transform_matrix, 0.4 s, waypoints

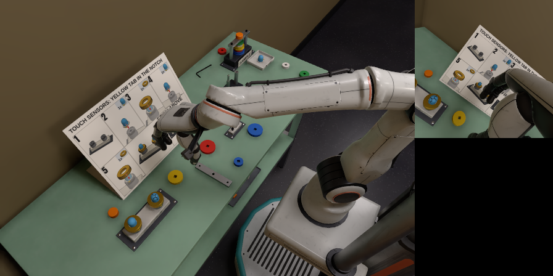R 484 223 1040, 0 -1 -100, 100 0 0, 82, tips 22 15 177, 34 118 178, 9 118 178, -15 57 94, -30 55 85. Camera 134 556 1749, 35 -47 -81, -82 -57 -2
matrix: 0.003 1.000 0.001 0.484 1.000 -0.003 -0.007 0.223 -0.007 0.001 -1.000 1.040; gripper: 0.082; thumb: 0.022 0.015 0.177; index: 0.034 0.118 0.178; middle: 0.009 0.118 0.178; ring: -0.015 0.057 0.094; little: -0.030 0.055 0.085

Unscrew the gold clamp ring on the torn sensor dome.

matrix: 0.000 1.000 0.000 0.479 1.000 0.000 0.000 0.309 0.000 0.000 -1.000 1.034; gripper: 0.081; thumb: 0.021 0.015 0.177; index: 0.034 0.119 0.178
